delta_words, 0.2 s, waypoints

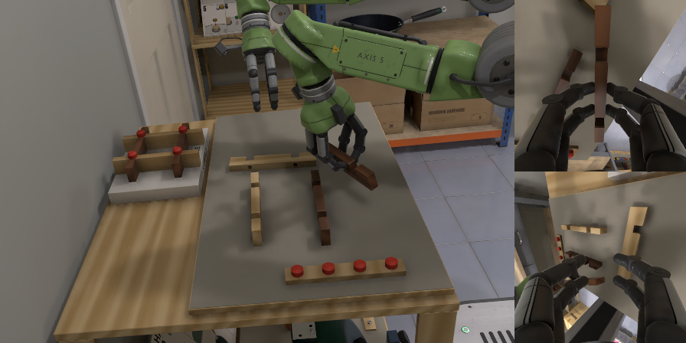R -32 441 976, 4 80 -61, -5 61 79, 38, tips 18 -27 146, 18 26 147, -18 27 147, -18 -26 147. L 105 501 827, 25 96 15, 84 -29 46, 9, tips 18 13 146, 18 -13 146, -18 -13 146, -18 13 146. Base. Camera 606, -6 53 85, 99 11 0

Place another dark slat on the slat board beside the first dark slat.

R right 0 tipaway 0 open 1t500500500i500500500m500500500r500500500 L right 28 down 15 near 33 tipnear 4 cw 16 tipleft 9 close 9t500477487i500536477m500535479r500463477 B500500500
